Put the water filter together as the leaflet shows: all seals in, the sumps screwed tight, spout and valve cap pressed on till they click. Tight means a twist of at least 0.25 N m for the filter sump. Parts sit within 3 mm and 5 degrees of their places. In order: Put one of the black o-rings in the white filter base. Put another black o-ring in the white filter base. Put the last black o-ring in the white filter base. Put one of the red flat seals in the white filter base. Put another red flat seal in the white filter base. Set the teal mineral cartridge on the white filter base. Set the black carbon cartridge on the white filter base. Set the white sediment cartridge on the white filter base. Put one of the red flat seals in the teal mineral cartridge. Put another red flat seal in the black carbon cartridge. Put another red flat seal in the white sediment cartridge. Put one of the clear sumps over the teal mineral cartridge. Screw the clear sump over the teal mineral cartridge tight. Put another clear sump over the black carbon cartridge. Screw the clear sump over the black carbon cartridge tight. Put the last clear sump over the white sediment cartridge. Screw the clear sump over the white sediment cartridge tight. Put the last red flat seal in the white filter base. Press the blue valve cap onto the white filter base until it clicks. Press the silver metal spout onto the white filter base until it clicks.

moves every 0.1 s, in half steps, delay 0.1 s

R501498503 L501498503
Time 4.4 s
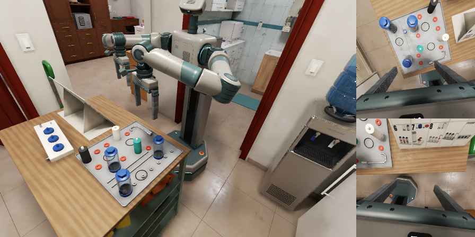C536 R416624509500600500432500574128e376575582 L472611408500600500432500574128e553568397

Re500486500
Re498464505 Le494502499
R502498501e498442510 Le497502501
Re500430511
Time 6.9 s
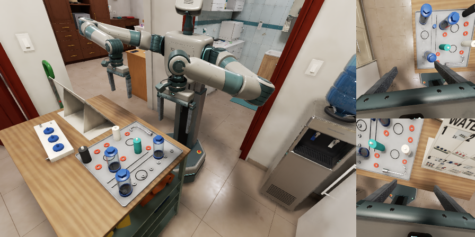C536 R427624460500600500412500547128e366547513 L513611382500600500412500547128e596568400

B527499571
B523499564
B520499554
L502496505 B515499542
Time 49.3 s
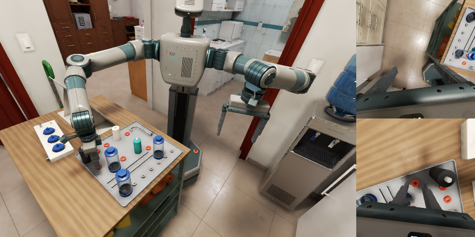C536 R414676377500600500457500590046e383580452 L569611372500600500402500522128e637562420

R500532500
R499524502
R499514502
hold
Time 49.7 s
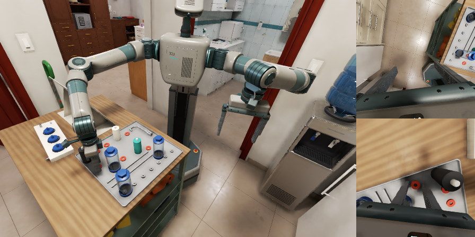C536 R414680377500600500457500590046e383583451 L569611372500600500402500522128e637562420

hold
hold
R499498502500500500479
hold
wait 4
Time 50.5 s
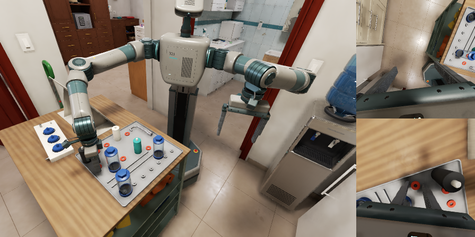C536 R414681377500600500457500590044e384583451 L569611372500600500402500522128e637562420

hold
hold
R501492503
R500478504500500500492
R500460504
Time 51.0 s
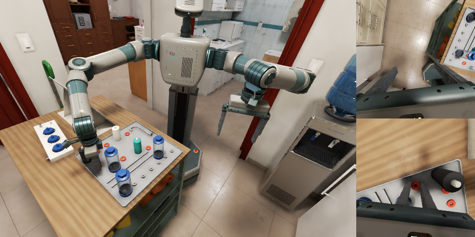C536 R414680377500600500457500590031e384583451 L569611372500600500402500522128e637562420

R500444504
R500444504
R501454503e502474496
R501470503
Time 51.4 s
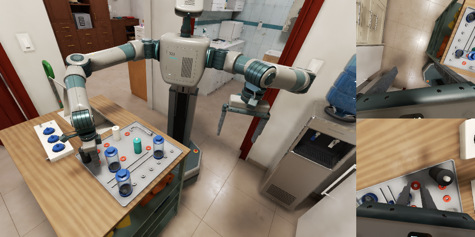C536 R414672377500600500457500590031e382578452 L569611372500600500402500522128e637562420

hold
hold
hold
hold
R499482502
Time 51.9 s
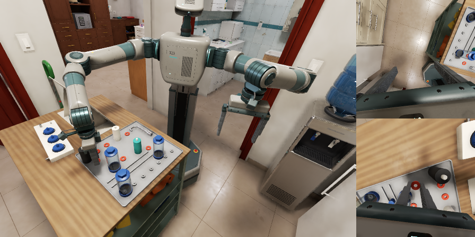C536 R414669377500600500457500590031e382576452 L569611372500600500402500522128e637562420

R498460504
R488424508
R475400517
R448394532500506500500
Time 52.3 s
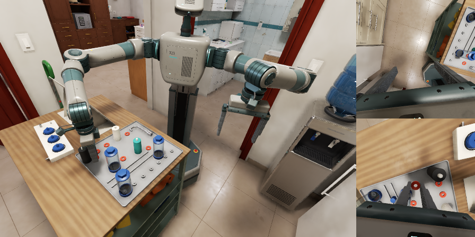C536 R413662378500600500457500590031e381573453 L569611372500600500402500522128e637562420

R424408547500514500500
R401436559501518498500
R387462565501518498500
R378480570503518499500e445490578
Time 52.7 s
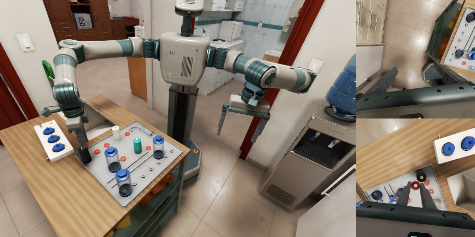C536 R397647386500600500465500594031e369564466 L569611372500600500402500522128e637562420

R376486571502518501500e449490578
R378490570502518501500
R382494572500518500500
R382496572500520500500
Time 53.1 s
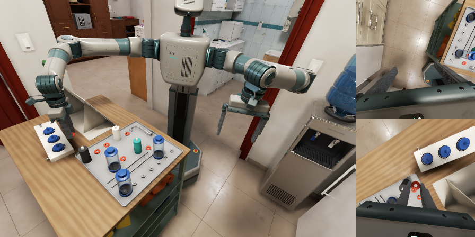C536 R379645396500600500473500596031e362563477 L569611372500600500402500522128e637562420

R381498574499520502500
R379506573501520503500
R382514572501518503500
R382526572502518501500
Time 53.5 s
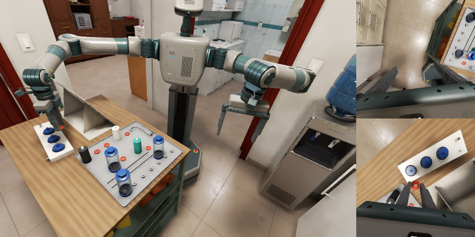C536 R358646408500600500485500599031e355565491 L568611372500600500402500522128e637562420

R384534573500518500500e483514552
R385544571500520500500
R388548568499518502500
R399548560499518502500
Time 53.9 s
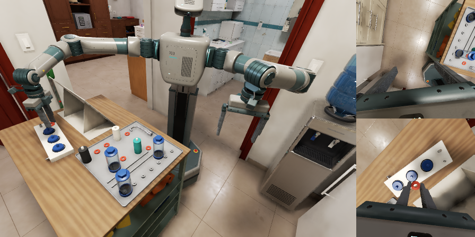C536 R338652420501600500496500600031e351567502 L568611372500600500402500522128e637562420

R413546551499516502500
R438546536
R463544523499506502500
R484532510
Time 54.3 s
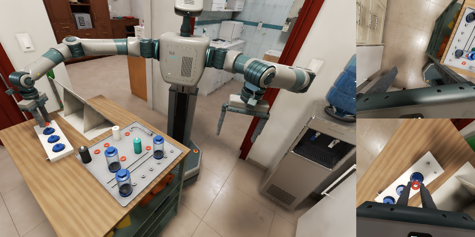C536 R323662428501600500505500600031e350572506 L568611372500600500402500522128e637562420

R496518505
hold
hold
hold
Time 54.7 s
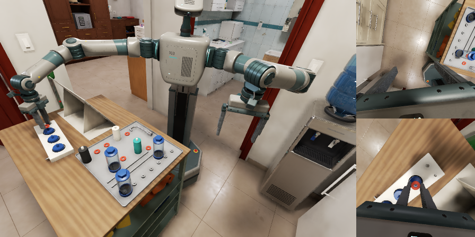C536 R322664428500600500505500600031e350573506 L568611372500600500402500522128e637562420

hold
hold
hold
R504496502
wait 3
R502502501
R502508501
R501514503
R501518503
